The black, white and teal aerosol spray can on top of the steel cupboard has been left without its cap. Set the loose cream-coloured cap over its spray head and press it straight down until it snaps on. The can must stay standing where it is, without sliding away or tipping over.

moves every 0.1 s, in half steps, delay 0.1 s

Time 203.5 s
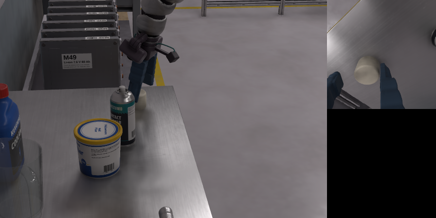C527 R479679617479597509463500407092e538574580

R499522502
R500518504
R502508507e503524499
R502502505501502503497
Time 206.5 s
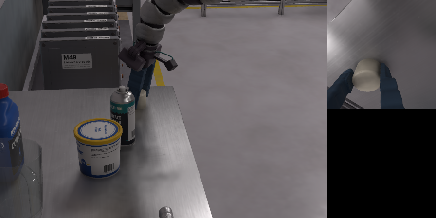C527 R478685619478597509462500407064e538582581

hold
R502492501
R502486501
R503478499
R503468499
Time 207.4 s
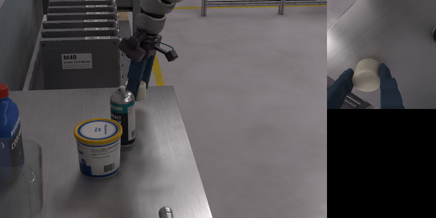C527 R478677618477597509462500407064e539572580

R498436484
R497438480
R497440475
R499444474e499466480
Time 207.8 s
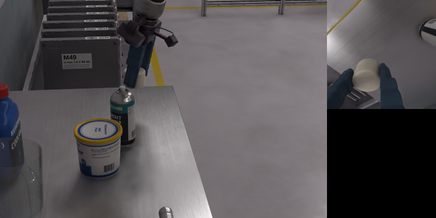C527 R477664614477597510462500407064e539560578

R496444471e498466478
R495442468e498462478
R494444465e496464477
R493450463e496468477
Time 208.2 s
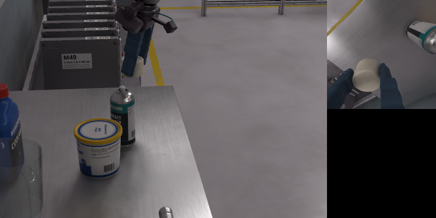C527 R476653608477597509462500407064e540550573

R492450460e497468475
R493454458e496472473
R492456456e496474471
R492458454e496474471
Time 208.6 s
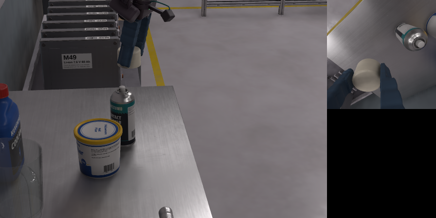C527 R474643599478597509462500407064e540541567

R491458451e495476468
R491460451
R491470451
R491478447
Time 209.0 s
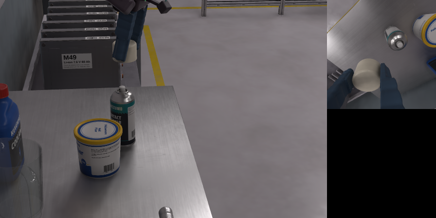C527 R472635589478597509462500407064e540535560

R492484450
R495488453
R496494460
R498498467
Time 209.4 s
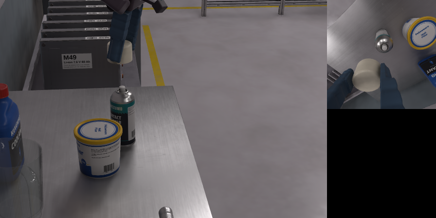C527 R469632578478597510462501407064e539532553

R498500478
R501498487
R502496494
hold
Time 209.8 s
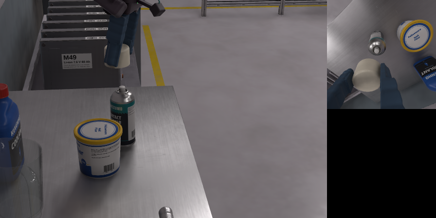C527 R468632572478597509462500407064e538531550

hold
hold
R505498498
R507498494
R509500488
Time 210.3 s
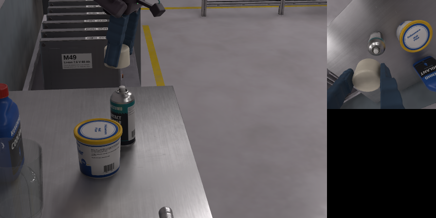C527 R468633572478597509462500407064e538531550

R510502487
R508506484
R509510482
R511518483
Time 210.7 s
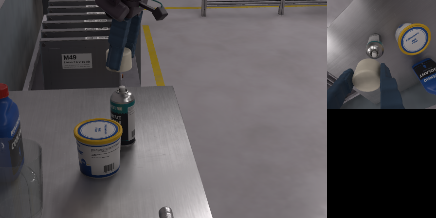C527 R470634569478597509462500407064e539530549

R512522485
R509524488
R505522493498498499500
R504522495
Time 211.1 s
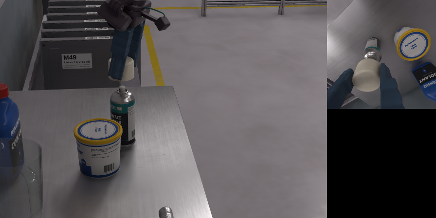C527 R471639566478597509462500407064e538532547

R505524498500500500500
R505522498
R504522500
R504520500
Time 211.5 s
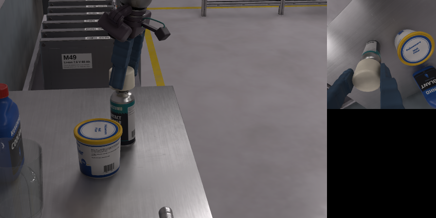C527 R472645565479597509463500407064e537536547

R504516500
R503510499
R503504499
R502500501
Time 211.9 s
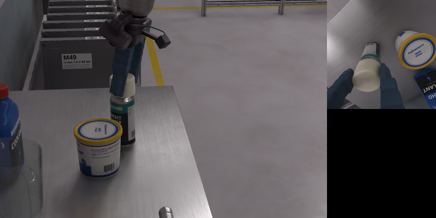C527 R472650565479597509463500407064e536539547

R504498501
hold
hold
R503498499
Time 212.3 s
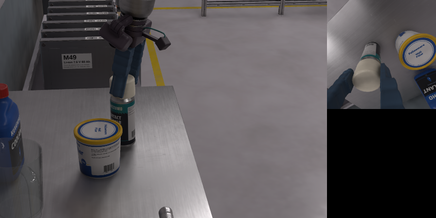C527 R472650565479597509463500407064e536539547

R503502499
R502504501
R504504501
R504504501
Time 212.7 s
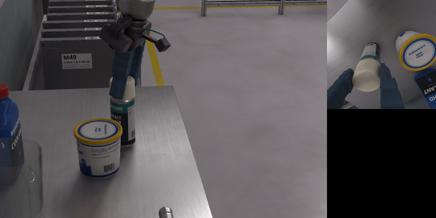C527 R472652565479597509463500407064e536540547

R502504501
R502506501
R504506500
R504508500
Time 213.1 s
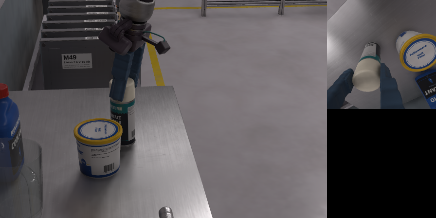C527 R472653565479597509463501407064e535541547

R504510500
R504514500
R504514500
R504516500
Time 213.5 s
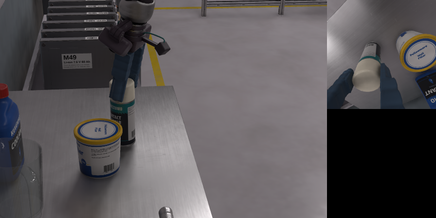C527 R472653565479597510463501407064e535542546

R504518500
R504520500
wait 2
R504522500
R504524500
R504526500
R504528500
R504530500
hold
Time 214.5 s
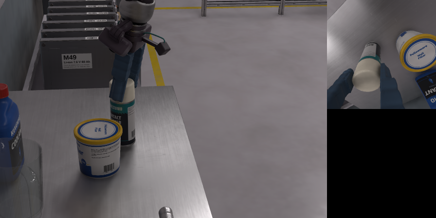C527 R472653565479597510463501407064e535542546

R504532500
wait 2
R504528500
R504524500
R504520500
R504514500
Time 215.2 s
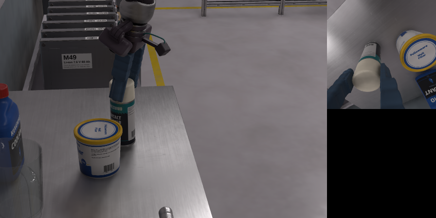C527 R471653565478597510462501407064e535542546

R504508500
R504502500
R504500500
R506496500
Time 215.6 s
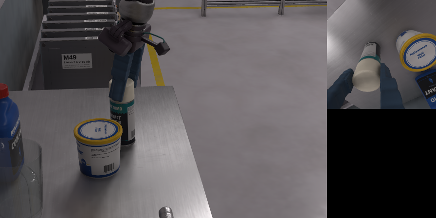C527 R471653565479597510463501407064e535542547

R507494498
R507492498
hold
R504492500
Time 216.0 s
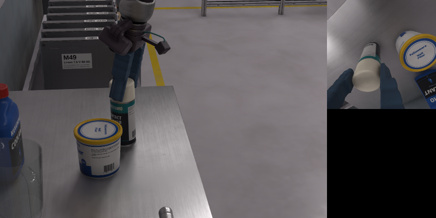C527 R472653565479597509463500407064e536541547

R503492499
hold
hold
R502496501
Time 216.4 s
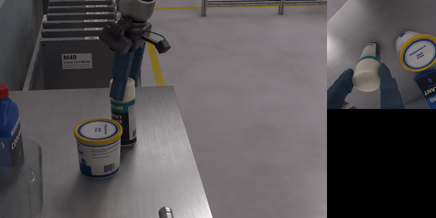C527 R472652564479597508463500407064e536541547

R502496501502500501500
R502498501
R504498501
R504498501502500501500
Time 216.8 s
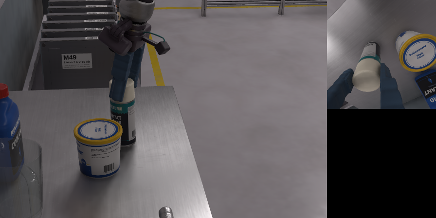C527 R471653564479597509463500407064e535541547

R503498503
hold
R504498501
hold
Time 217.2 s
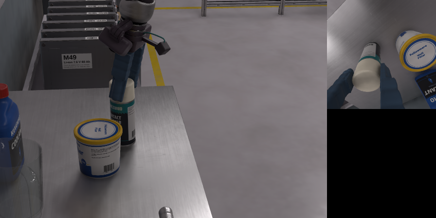C527 R471653565478597509463501407064e536541547

hold
R504498501500500500514
R504498501500500500510
hold
hold
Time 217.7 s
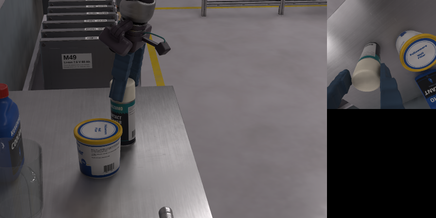C527 R471653565478597509463500407075e536541547

R503496499502500501513
hold
hold
hold
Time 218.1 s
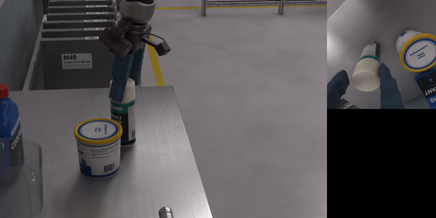C527 R471653565478597510463501407087e536541547

R503498499500500500511
R503498497
R501494496500500500513
R502488494
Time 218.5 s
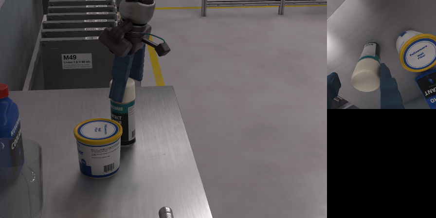C527 R471653564478597510463501407099e535541546

R505480493500500500508
R506468490
R508458490
R513450490
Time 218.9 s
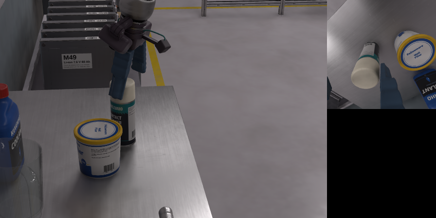C527 R472650563478597510463501407116e536538545

R512446492
R511446494498500499500
R511446494
R509444493
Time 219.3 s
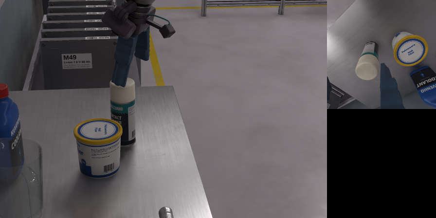C527 R474640561478597510463501407116e540529545

R509444493
R512448496
R514450497
R514454497
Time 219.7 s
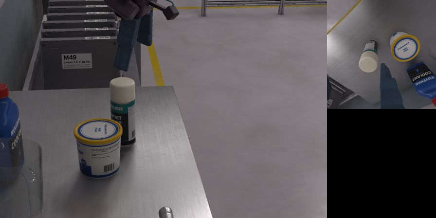C527 R476629559478597510463501407116e544521544

R510462497
R505474498
R503486499
R504494500
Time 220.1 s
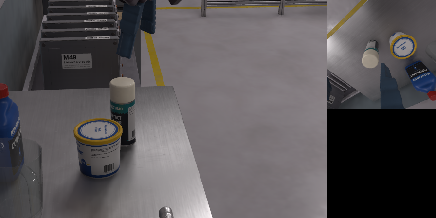C527 R477621559478597510462501407116e546516544

hold
hold
hold
hold
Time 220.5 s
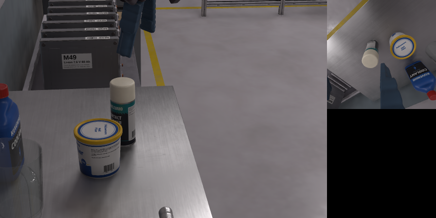C527 R477621559478597510463501407116e546515544

hold
hold
hold
hold
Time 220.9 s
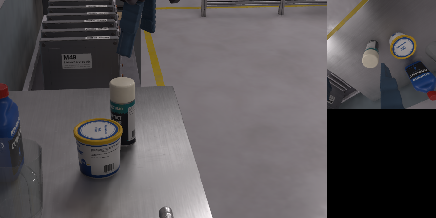C527 R477621559478597510463501407116e546515543

hold
hold
hold
hold
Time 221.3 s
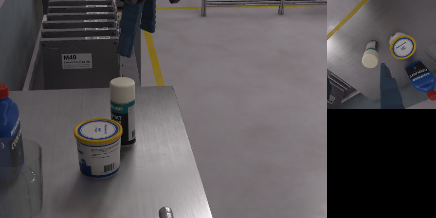C527 R477621559478597510463501407116e546515543

done
